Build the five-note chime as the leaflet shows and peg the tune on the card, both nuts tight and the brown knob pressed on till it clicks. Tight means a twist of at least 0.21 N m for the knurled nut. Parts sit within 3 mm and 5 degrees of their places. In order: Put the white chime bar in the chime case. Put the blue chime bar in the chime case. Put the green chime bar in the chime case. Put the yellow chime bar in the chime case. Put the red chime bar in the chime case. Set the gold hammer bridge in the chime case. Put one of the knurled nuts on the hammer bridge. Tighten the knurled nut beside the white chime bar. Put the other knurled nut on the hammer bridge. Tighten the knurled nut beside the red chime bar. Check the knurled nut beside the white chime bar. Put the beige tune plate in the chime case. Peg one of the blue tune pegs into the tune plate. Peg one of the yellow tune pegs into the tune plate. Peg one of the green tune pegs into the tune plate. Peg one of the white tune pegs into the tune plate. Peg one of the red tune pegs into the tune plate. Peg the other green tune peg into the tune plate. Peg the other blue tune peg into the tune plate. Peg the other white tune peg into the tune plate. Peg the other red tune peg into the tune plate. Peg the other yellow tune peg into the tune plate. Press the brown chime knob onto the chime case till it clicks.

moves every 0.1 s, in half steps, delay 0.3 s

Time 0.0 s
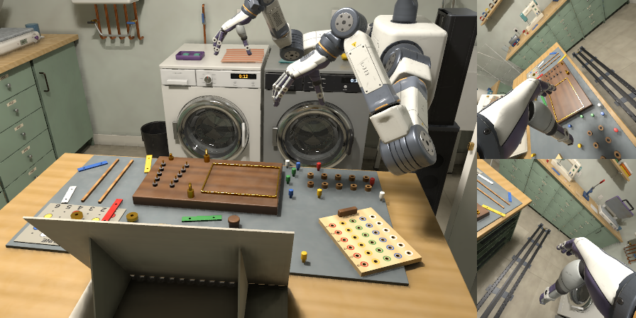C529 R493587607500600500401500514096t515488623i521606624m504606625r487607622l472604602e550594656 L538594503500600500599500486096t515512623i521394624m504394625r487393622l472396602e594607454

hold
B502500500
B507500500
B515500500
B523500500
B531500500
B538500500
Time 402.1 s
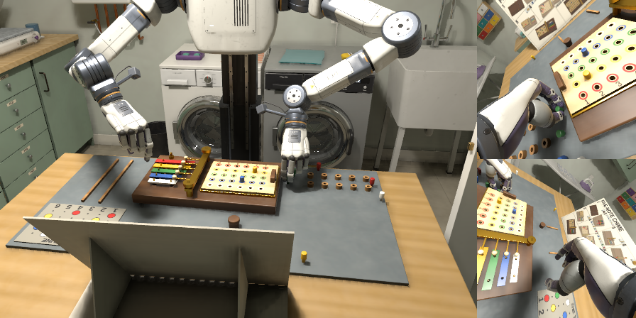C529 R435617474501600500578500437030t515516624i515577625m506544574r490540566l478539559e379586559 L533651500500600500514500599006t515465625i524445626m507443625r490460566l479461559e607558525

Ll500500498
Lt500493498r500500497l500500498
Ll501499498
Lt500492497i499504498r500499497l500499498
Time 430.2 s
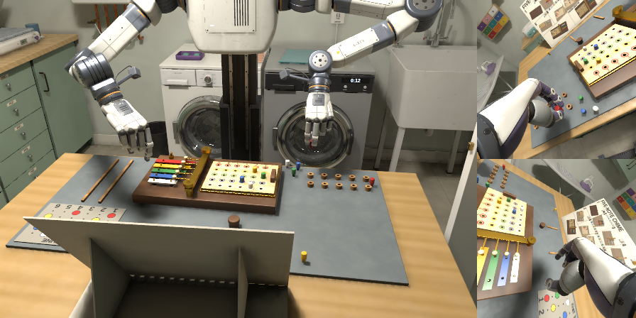C529 R435617474501600500578500437030t515516624i515577625m506544574r490540566l478539559e380586559 L549631516500600500513500599004t515463624i524446625m506443626r490457556l478458551e629547554

L428502477500496500500e431530418
L428502477500496500500e430530429
L432506479500496500500e429528438
L441516483
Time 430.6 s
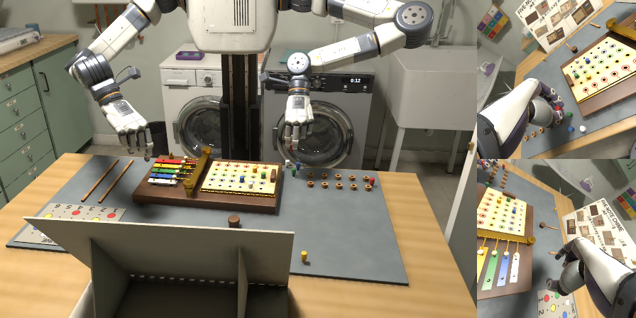C529 R435617474500600500578500437030t515516624i515577625m506544574r490540566l478539559e380586559 L534631512500600500510500599004t515463624i524446625m506443626r490457556l478458551e617554535

L452526488500498500500
L469528493
L480526493
L489522495
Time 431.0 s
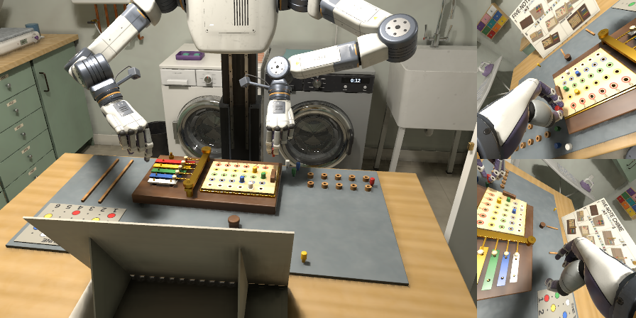C529 R435617474501600500578500437030t515516624i515577625m506544574r490540566l478539559e380586559 L521633508500600500508500600004t515463624i524446625m506443626r490457556l478458551e604560523

L492516497
L496510499
hold
L500502500
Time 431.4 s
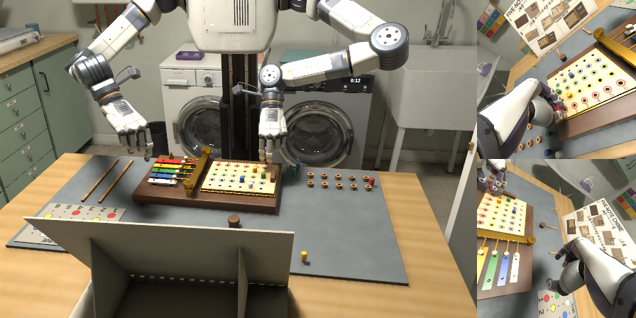C529 R435617474501600500578500437030t515516624i515577625m506544574r490540566l478539559e380586559 L517638506500600500507500600004t515463624i524446625m506443626r490457556l478458551e598565520

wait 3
L500502500497500500500
L500502500496500499500
L500504500494500501500m500506497
L498504499
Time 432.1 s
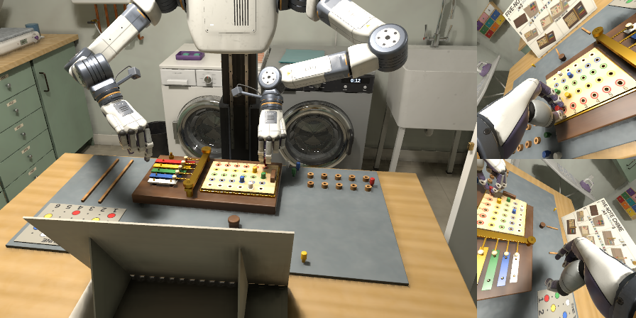C529 R435617474501600500578500437030t515516624i515577625m506544574r490540566l478539559e380586559 L517639506500600500507500600004t515463624i524446625m506443626r490457556l478458551e597565520

L498506499497500500500
L498504499
L500504500
L500504500
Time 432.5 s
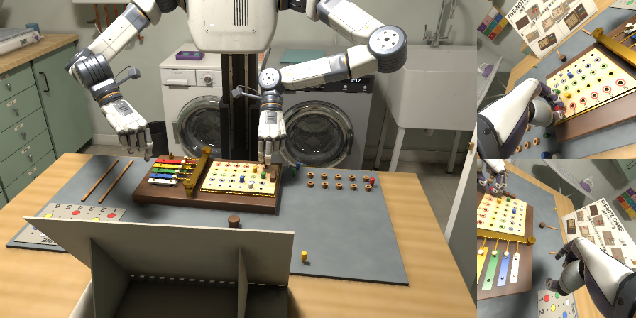C529 R435617474501600500578500437030t515516624i515577625m506544574r490540566l478539559e380586559 L517640506499600497507503600004t515463624i524446625m506443626r490457556l478458551e597567520

L500506500
L500506500
L500506500
L500508500
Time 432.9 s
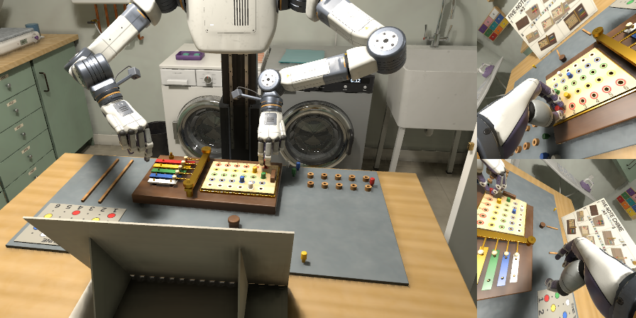C529 R435617474501600500578500437030t515516624i515577625m506544574r490540566l478539559e380586559 L516641506500600496507504600004t515463624i524446625m506443626r490457556l478458551e597567520

L500508500
L498508499
Le496498495
L498504499
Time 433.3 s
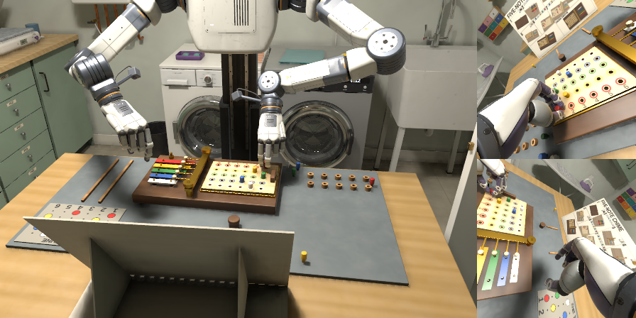C529 R435617474501600500578500437030t515516624i515577625m506544574r490540566l478539559e380586559 L516642506500600496507504600004t515463624i524446625m506443626r490457556l478458551e597568521

L501502498
hold
L500500500t500491497i499504498m500507497
hold
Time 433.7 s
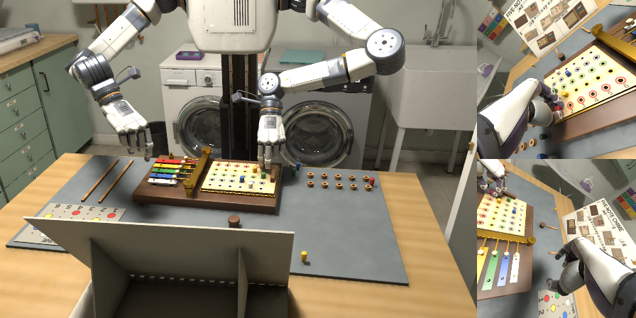C529 R435617474501600500578500437030t515516624i515577625m506544574r490540566l478539559e380586559 L516643506499600496507504600004t515463624i524446625m506443626r490457556l478458551e596568520

hold
Lm500506497
hold
hold
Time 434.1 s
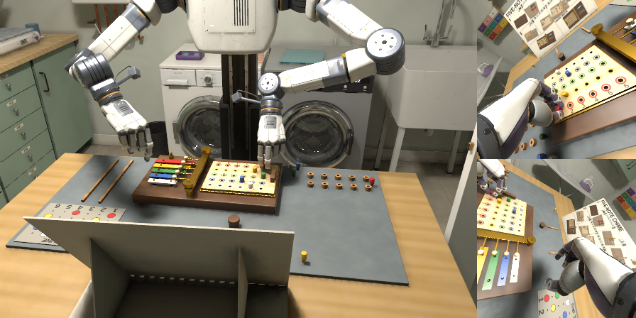C529 R435617474501600500578500437030t515516624i515577625m506544574r490540566l478539559e380586559 L516643506500600496507504600004t515464624i524446625m506443626r490457556l478458551e596568520

Lt500495499i499502500m500503499
Lt501500500i499500500m500501500
Lt500502500i500498500m500498500
Lt500504500i500496500m500496500
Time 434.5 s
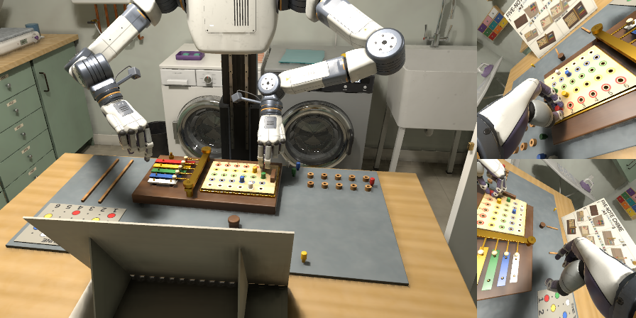C529 R435617474501600500578500437030t515516624i515577625m506544574r490540566l478539559e380586559 L516643506500600496507504600004t515464624i524446625m507443626r490457556l478458551e596568520

Lt500509499i501489500m500490499r500501502l500501502
Lt500510500i500489500m500491499r500500504l500502504
Lt500507500i500493500m500495500r500501504l500501503
Lt500501500r501503504l501502503
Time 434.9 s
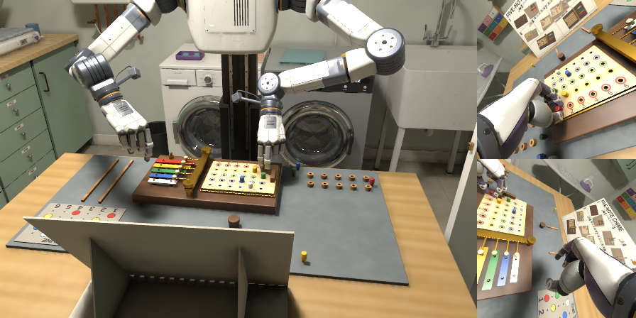C529 R435617474501600500578500437030t515516624i515577625m506544574r490540566l478539559e379586559 L516643506500600496507504600009t515466624i524444625m507441626r490457556l478458551e596568520

Lr500502504l501502503
Lr500501505
L500498500
L500496500l500500501
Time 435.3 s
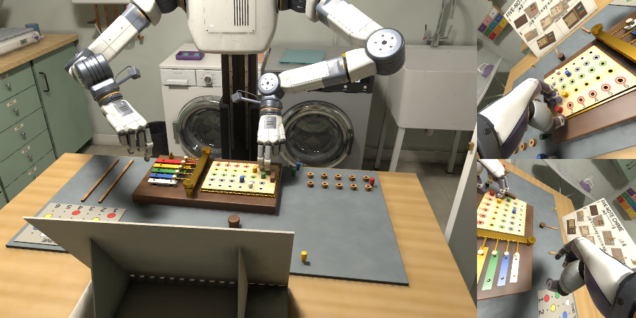C529 R435617474501600500578500437030t515516624i515577625m506544574r490540566l478539559e379586559 L516643506500600496507504600026t515474624i524434625m507433626r490459561l478460555e596568520

L500490500r500500501
L500486500l500499501
L500480500
L500476500l501499501
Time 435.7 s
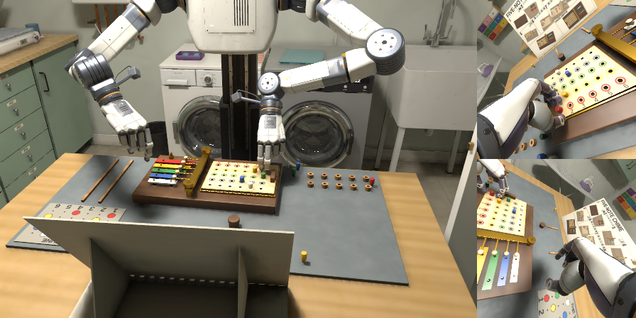C529 R435617474501600500578500437030t515516624i515577625m506544574r490540566l478539559e380586559 L516643506500600496507504600025t515473624i524434625m507433626r490460565l479462558e596568520

L503474500
L506474502503500500500l500500501
L515476506506500499500
L527474507506502499500
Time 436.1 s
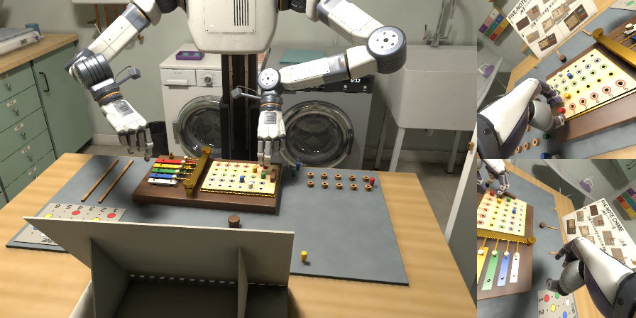C529 R435617474501600500578500437030t515516624i515577625m506544574r490540566l478539559e380586559 L516639506500600496507504600025t515473624i524434625m507433626r490460566l479461559e597567520

L541480507503504500500e543468523
L555492512503506500500e557466537
L565504516503506500500e564470552
L566512517500508500500e563474561
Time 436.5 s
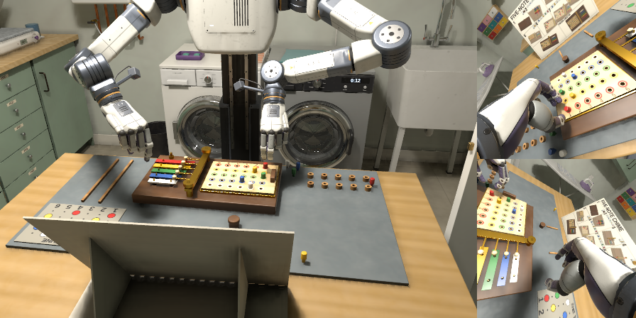C529 R435617474501600500578499437030t515516624i515577625m506544574r490540566l478539559e380586559 L519634507500600499508501600025t515473624i524434625m507433626r490460566l478461560e601563521

L559526514500506500500e550486554
L545542509500504500500e531500539
L528554505e512514521
L515558503e500520507
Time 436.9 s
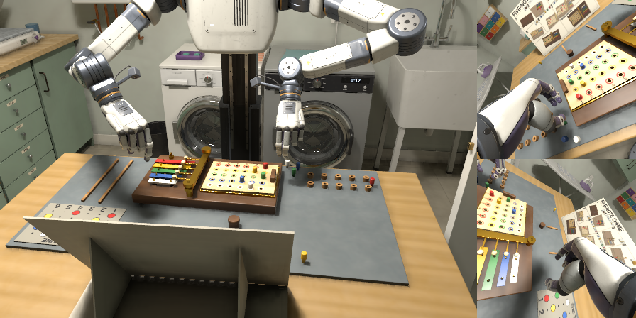C529 R435617474501600500578499437030t515516624i515577625m506544574r490540566l478539559e380585559 L531634509500600500512500599025t515473624i524434625m507433626r490460566l478461560e613557531

L506552502e493522500
L503540502e492518497
L502526501
L500518500
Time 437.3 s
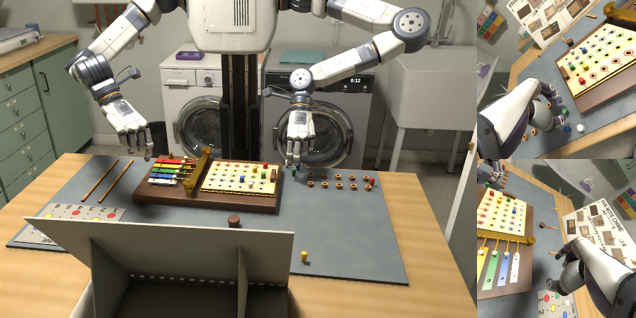C529 R435617474501600500578500437030t515516624i515577625m506544574r490540566l478539559e380586559 L538643511500600500514500599025t515473624i524434625m507433626r490460566l478461560e616558536

L498510499
L498506499
hold
hold
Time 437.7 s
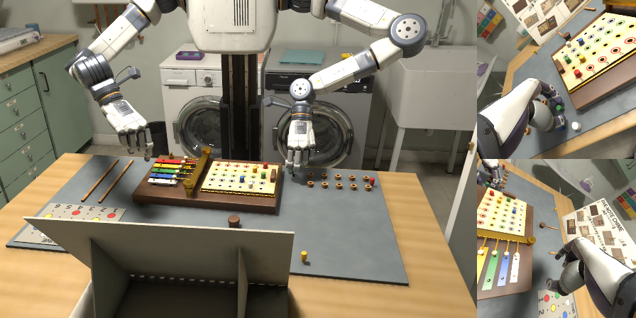C529 R435617474501600500578500437030t515516624i515577625m506544574r490540566l478539559e380586559 L538649511500600500514500599025t515473624i524434625m507433626r490460566l478461560e615561535

hold
Lt500496500i500504500m500506499
hold
Li500504500m500505500
Lt500497500i500505500m500504500
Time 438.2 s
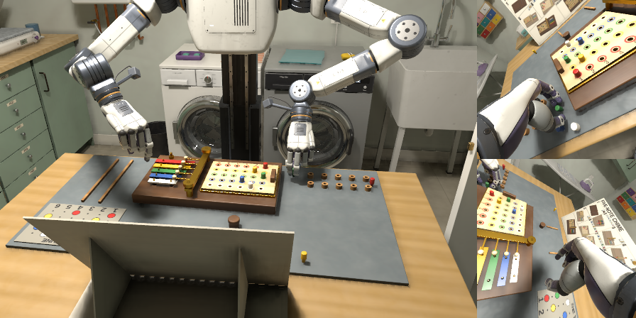C529 R435617474501600500578500437030t515516624i515577625m506544574r490540566l478539559e380586559 L538651511500600500514500599024t515473624i524434625m507433626r490460566l478461560e615562535

Lt500497500m500504500
Lt500497500i500505500m500505500
Lt500497500i500505500m500505500
Lt500496500i500505500m500505500
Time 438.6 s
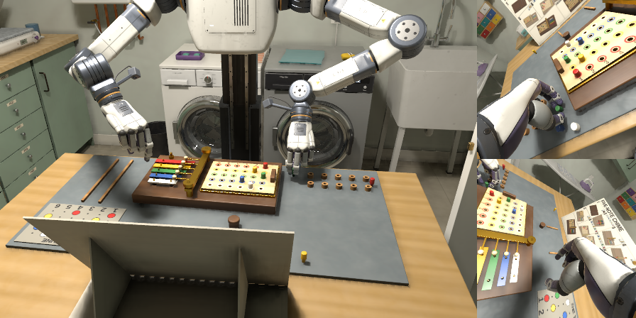C529 R435617474501600500578500437030t515516624i515577625m506544574r490540566l478539559e380586559 L538651511500600500514500599013t515469624i524440625m507440625r490460566l478461560e615562535

Lt500501500i500505500m499500500
Lt500499500i500501500m499502500
Lt500494498i499502499m499504498r500500499l501500499
Lt501488496i499503498m500506497r500500497l501500497
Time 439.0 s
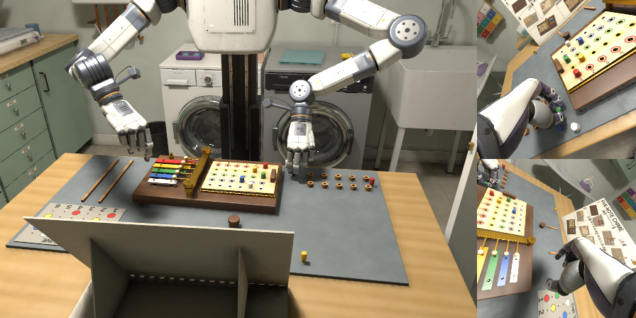C529 R435617474501600500578500437030t515516624i515577625m506544574r490540566l478539559e380586559 L538651511500600500514500599007t515467625i524445626m507444626r490460566l478461560e615562535

Lt501491498i499503499m500504498
Lm500504498r500500497l501500497
Lt500493498i499504499m500505498r500500497l501500497
hold
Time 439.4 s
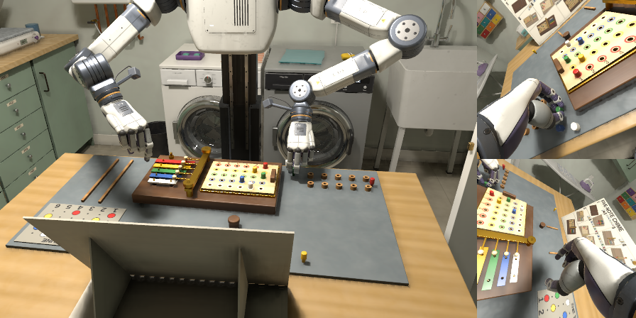C529 R435617474501600500578500437030t515516624i515577625m506544574r490540566l478539559e380586559 L538651511500600500514500599005t515465624i524446625m506445625r490460564l479461558e615562535

Lr500500497l500500498
hold
Lr500499497l500499498
hold
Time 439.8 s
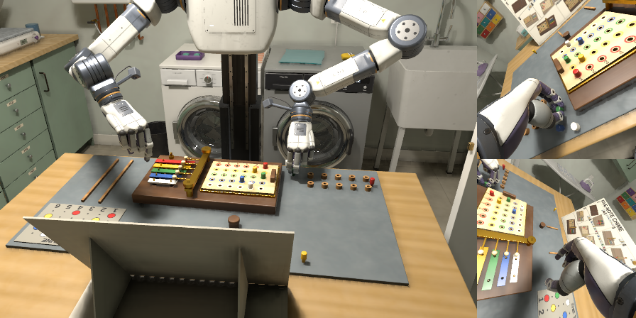C529 R435617474501600500578500437030t515516624i515577625m506544574r490540566l478539559e380586559 L538651511500600500514500599005t515465624i524446626m506445626r490460561l479461555e615562535

L500498500
L500494500
L501486498r500499499l500499499
L501480498
L500472500
L499466502r499499499l500499500
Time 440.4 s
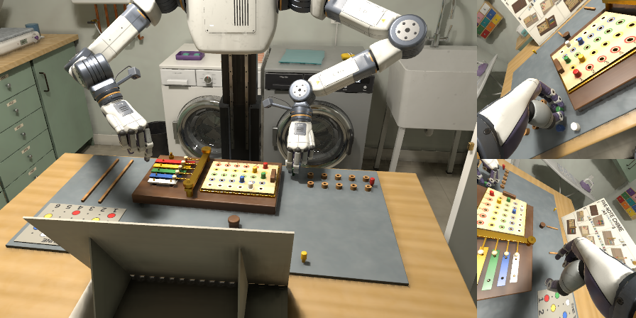C529 R435617474501600500578500437030t515516624i515577625m506544574r490540566l478539559e380586559 L538650511500600500514500599005t515466624i524446626m506445626r490459558l479460552e615562535

L497466500
L496468499
L496460499e504478498
L492450497
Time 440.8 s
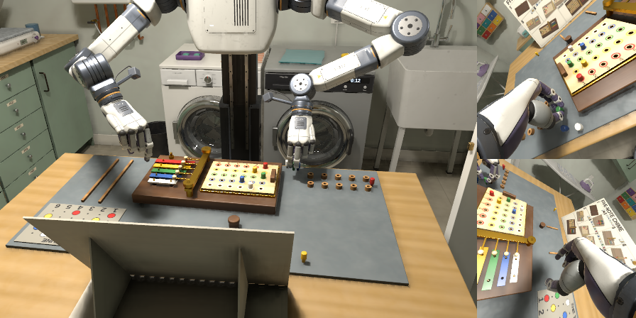C529 R435617474501600500578500437030t515516624i515577625m506544574r490540566l478539559e380586559 L538645511500600500514500599005t515466624i524446626m506445626r490458557l479459551e616559536

L476448493
L453456487
L433472480
L425492475e433518431
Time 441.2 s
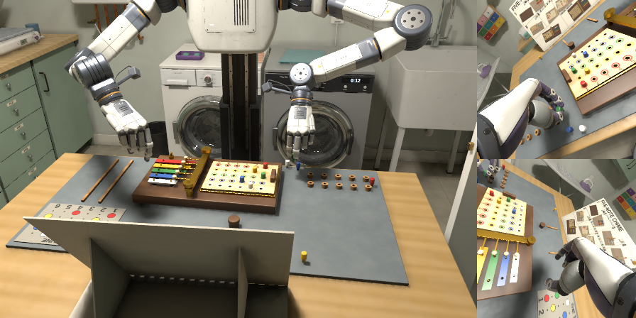C529 R435616474501600500578500437030t515516624i515577625m506544574r490540566l478539559e380585559 L537637511500600499514500599005t515466624i524446626m506445626r490458557l478458551e617555536

L423500471e426518431
L421500469e424516437
L422500472e425518447
L421500474e426518453
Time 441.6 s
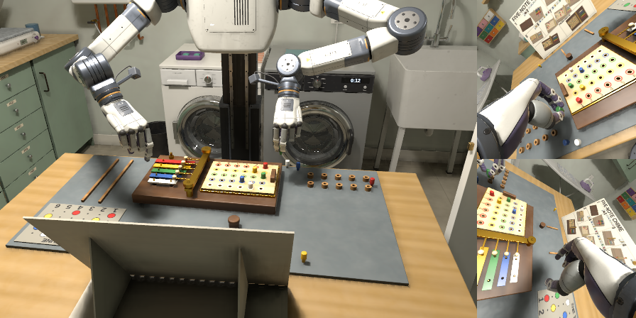C529 R435617474500600500578500437030t515516624i515577625m506544574r490540566l478539559e380585559 L526631508500600500514500599005t515466624i524446626m506445626r490458557l478458551e609557526

L422502475t499493498r500499500e425518457
L424506476e428516464
L436516477e437518475
L448526481e447520485
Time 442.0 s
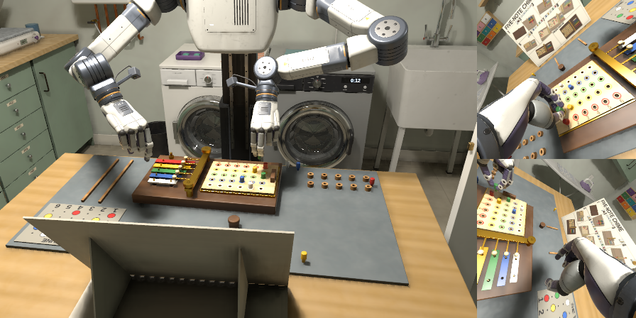C529 R435617474501600500578500437030t515516624i515577625m506544574r490540566l478539559e380586559 L512631502500600500514500599005t515466624i524446626m506445626r490458557l478458551e593561515

L465532488
L479528492
L489524495
L492516497
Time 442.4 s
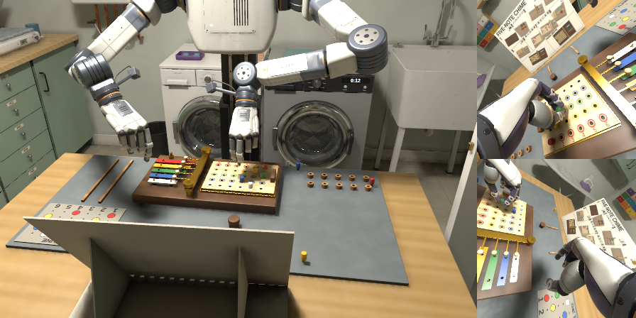C529 R435617474501600500578500437030t515516624i515577625m506544574r490540566l478539559e380586559 L496634497501600500514500599005t515466624i524446625m506445626r490457557l478458552e580564509

L497508498
L497504500
hold
hold
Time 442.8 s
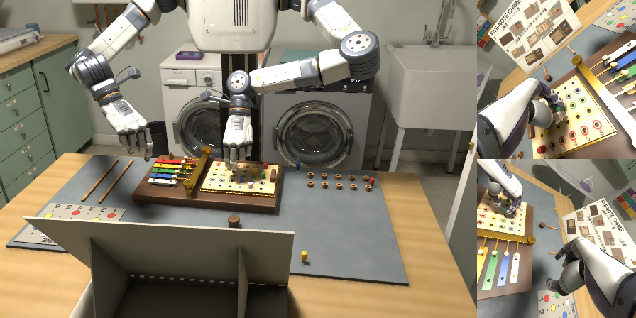C529 R435617474501600500578500437030t515516624i515577625m506544574r490540566l478539559e380586559 L493639496500600500514500599005t515466624i524446625m506445626r490457557l478458552e576567509

hold
L501500498
hold
L502500497
L504500498501500498500
L504502498
hold
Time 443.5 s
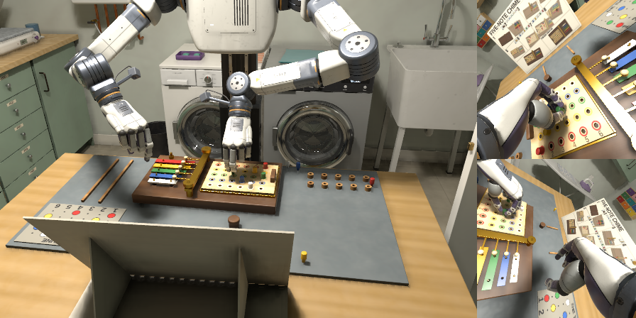C529 R435617474501600500578500437030t515516624i515577625m506544574r490540566l478539559e380586559 L493639496500600500514500599005t515466624i524446625m506445626r490457557l478458552e576568509

L501504498
hold
L500504500
L500504500
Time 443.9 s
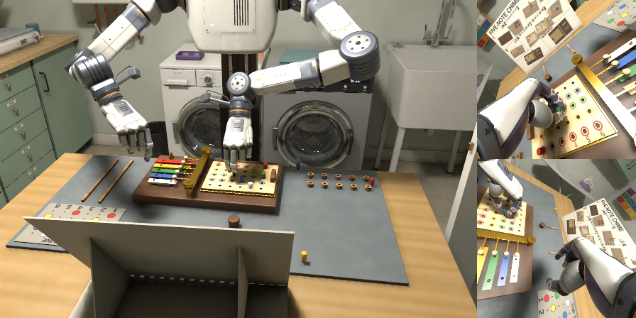C529 R435617474501600500578500437030t515516624i515577625m506544574r490540566l478539559e380586559 L494640495501600500514500599005t515466624i524446625m506445626r490457557l478458552e576568509

L500506500
L500506500
L500508500
L500508500
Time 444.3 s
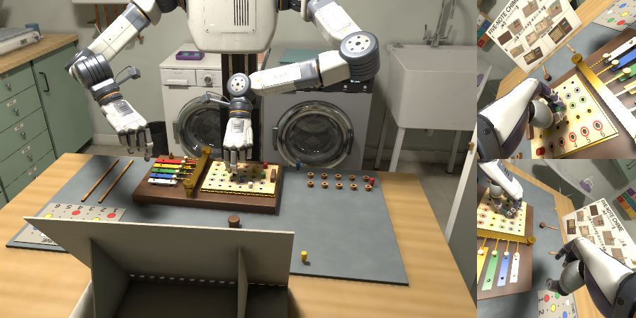C529 R435617474501600500578500437030t515516624i515577625m506544574r490540566l478539559e380586559 L494640495501600500514500599005t515466624i524446625m506445626r490457557l478458552e576568510

L500508500
L499506502
L499506502
hold
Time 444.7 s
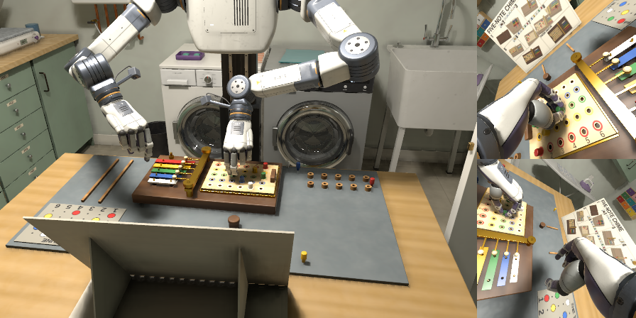C529 R435617474501600500578500437030t515516624i515577625m506544574r490540566l478539559e380586559 L494642495501600500514500599005t515465624i524446625m506445626r490457557l478458552e576569510

hold
hold
Lt500497499i499502499m500503499
Lt501500500i500501500m500501500
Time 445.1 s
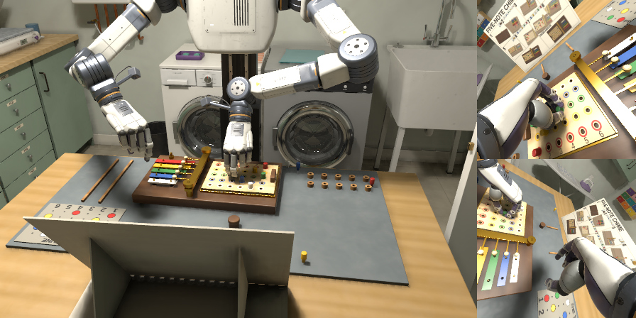C529 R435617474501600500578500437030t515516624i515577625m506544574r490540566l478539559e380586559 L493643495501600500514500599005t515465624i524446625m506445626r490457557l478458552e576569510

Lt500502500i500498500m500498500
Lt500504500i500496500m500496500
Lt500509500i501487500m500488500r500501502l500501501
Li500487499m500488499r500502503l500502503
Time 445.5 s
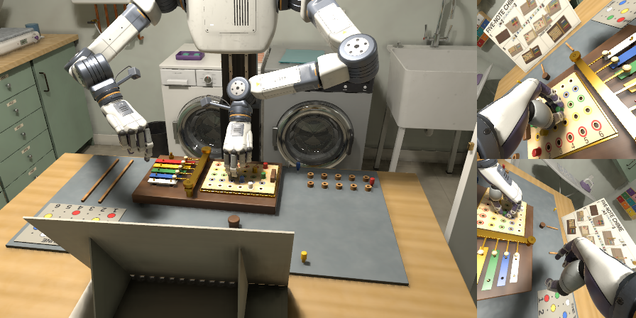C529 R435617474501600500578500437030t515516624i515577625m506544574r490540566l478539559e380586559 L493643495501600500514500599005t515466624i524446625m507445626r490457557l478458552e576569510

Lt500502500i500492500m500493499r500503504l501503504
Lt500499500r500501506l501501505
Lm500501500
Ll500500503
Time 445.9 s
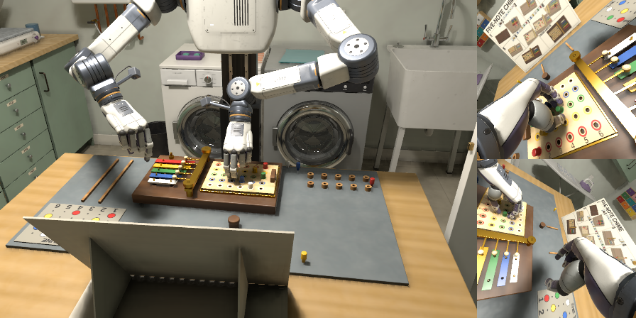C529 R435617474501600500578500437030t515516624i515577625m506544574r490540566l478539559e380586559 L493643495501600500514500599020t515472624i524438626m507437626r490458558l478459552e576569510

Li500501500r500500502
L501496498r500500502l500500502
L503490500
L503484500e502486494
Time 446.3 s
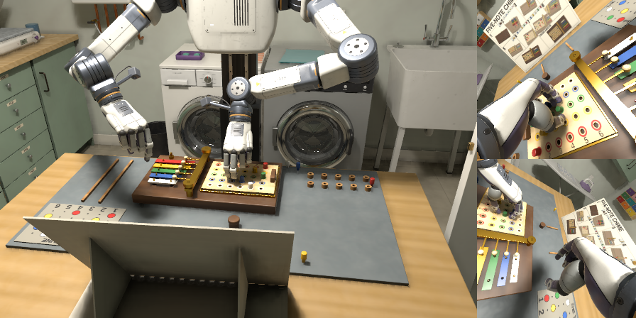C529 R435617474501600500578500437030t515516624i515577625m506544574r490540566l478539559e380586559 L493643495501600500514500599025t515473624i524433626m507433625r490460564l479461558e576569510

L500480500
R500500500 L501478498
L503476500
L507474505
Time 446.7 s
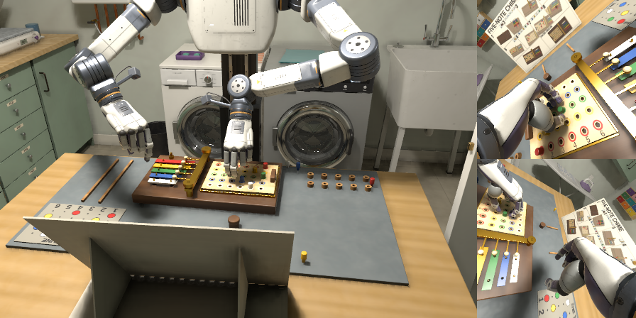C529 R435617474501600500578500437030t515516624i515577625m506544574r490540566l478539559e380586559 L494641495501600500514500599024t515473624i524434626m507433625r490460566l479461560e576568510

L513474509
L527474514499500502500
L541480521
L555492529e554486521
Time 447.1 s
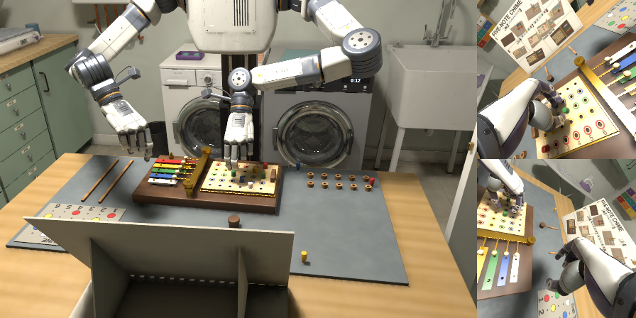C529 R435617474501600500578500437030t515516624i515577625m506544574r490540566l478539559e380586559 L495636496501600500514500599024t515473624i524434626m507433625r490460566l479461560e578566509

L562500533e558488526
L565504533e561488531
L565504533e562492533
L565502533e562490536
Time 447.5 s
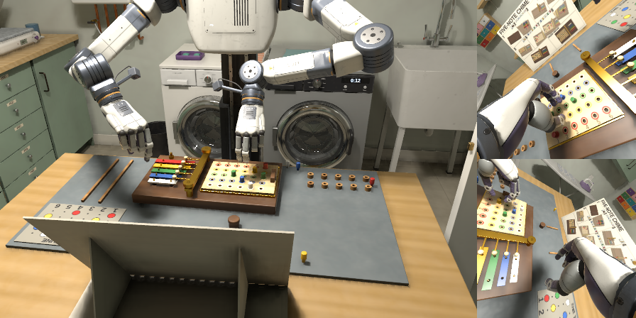C529 R435617474501600500578499437030t515516624i515577625m506544574r490540566l478539559e380586559 L502633499500600499514501599024t515473624i524434626m507433625r490460566l479461560e585563512

L564502535e562490541
L565502533e563486546
L565504533e562484551
L565504536e562484555
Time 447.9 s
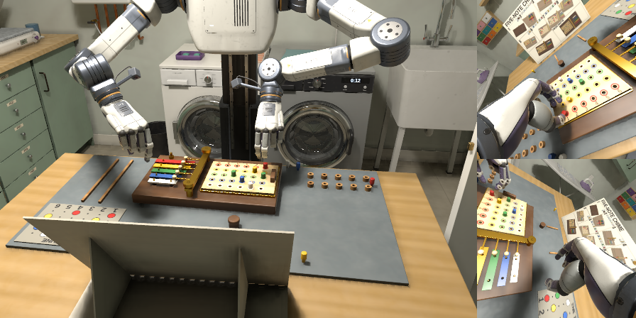C529 R435617474501600500578500437030t515516624i515577625m506544574r490540566l478539559e380586559 L517633507500600499514501599024t515473624i524434626m507433625r490460566l479461560e598561518

L565506536e560482561
L565508536e559480566
L559520531e549484559
L548538526
